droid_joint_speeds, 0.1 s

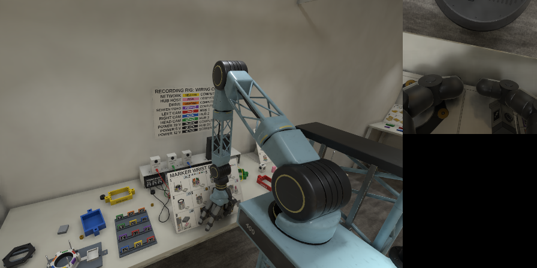R joints 95 59 -1 125 -15 7 -90, -2 -408 821, -3 19 -98, 99 14 0, 14, tips 0 -20 158, 30 125 157, 0 18 160, -30 124 157. Torso joints 692. Base. Camera 500 222 1636, -44 -81 -39, -88 46 5

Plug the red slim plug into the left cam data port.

[0.02, 0.01, 0.05, -0.16, 0.00, 0.15, 0.01, 0.91, 0.000, 0.000, 0.000, 0.000, 0.000, 0.000, 0.000, 0.000, 0.000, 0.000, 0.000, 0.000, 0.000, 0.000, 0.000, 0.00]
